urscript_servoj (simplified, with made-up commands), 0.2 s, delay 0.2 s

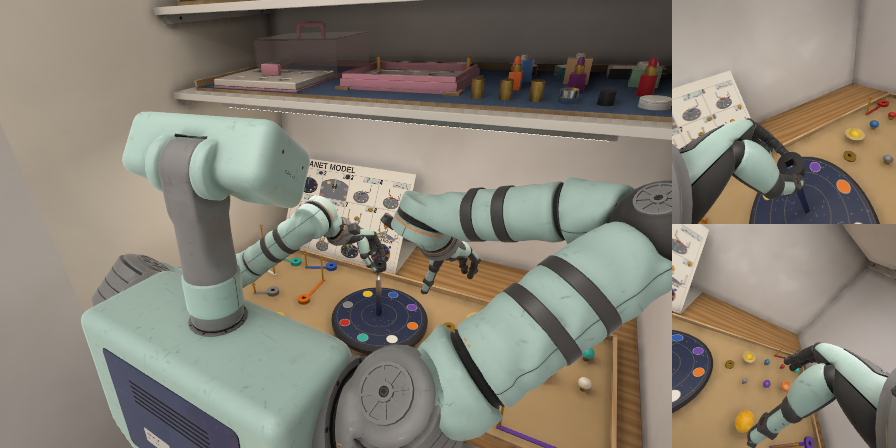R joints 126 70 -99 136 -130 97 -87, 400 -155 273, 6 12 -99, 88 -47 0, 81, tips 13 -10 103, 18 89 104, 3 89 105. L joints 49 29 -27 113 70 -104 101, 507 42 183, 1 -50 -87, -100 -3 1, 17, tips 12 -18 104, 12 -59 105, 5 -38 53. Torso joints 297. Base. Camera -220 -345 737, 72 50 -48, 54 -84 -6
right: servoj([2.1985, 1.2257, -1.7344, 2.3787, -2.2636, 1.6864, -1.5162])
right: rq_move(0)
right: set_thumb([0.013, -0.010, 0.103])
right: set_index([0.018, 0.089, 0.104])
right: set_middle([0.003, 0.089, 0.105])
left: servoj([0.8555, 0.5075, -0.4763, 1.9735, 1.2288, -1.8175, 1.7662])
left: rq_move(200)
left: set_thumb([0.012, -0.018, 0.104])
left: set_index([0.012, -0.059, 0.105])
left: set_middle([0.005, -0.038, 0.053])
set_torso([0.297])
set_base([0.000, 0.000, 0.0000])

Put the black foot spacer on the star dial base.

left: servoj([0.8324, 0.5022, -0.4849, 1.9878, 1.1953, -1.8120, 1.7893])
left: rq_move(246)
left: set_thumb([0.014, -0.038, 0.099])
left: set_index([0.015, -0.039, 0.099])
